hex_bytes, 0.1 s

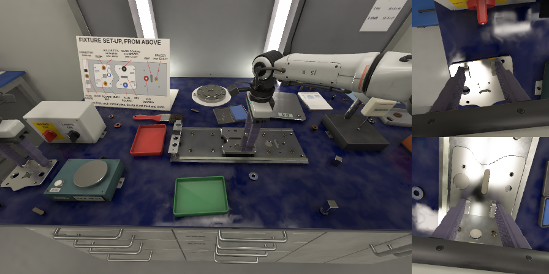R 156 438 428, 0 100 0, 2 0 100, 57. L -574 461 333, 0 100 0, 100 0 4, 58. Base. Head 0 46. Camera 486, 0 72 70, 100 0 0

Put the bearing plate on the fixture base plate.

8037FA814800800800A22800800800800800800A0C800800800800800
